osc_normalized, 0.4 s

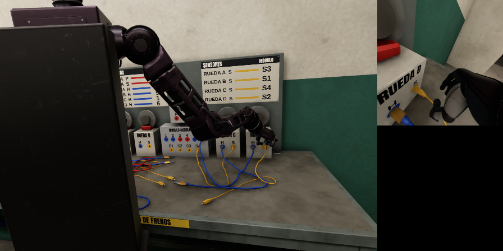R 338 -652 89, 35 -11 -93, -30 -95 0, 13, tips 15 21 90, 14 57 92, 5 37 62, -9 34 55, -18 33 50. Base. Camera -543 -204 423, 97 -11 -22, -13 -99 -7

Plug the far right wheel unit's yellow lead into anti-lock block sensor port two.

[-0.327, 0.280, 0.075, -0.020, -0.102, 0.335, 0.66, 0.000, 0.000, 0.000, 0.000, 0.000, 0.000, 0.000, 0.000, 0.000, 0.000, 0.000, 0.000, 0.000, 0.000, 0.000, 0.000, 0.000, 0.000]
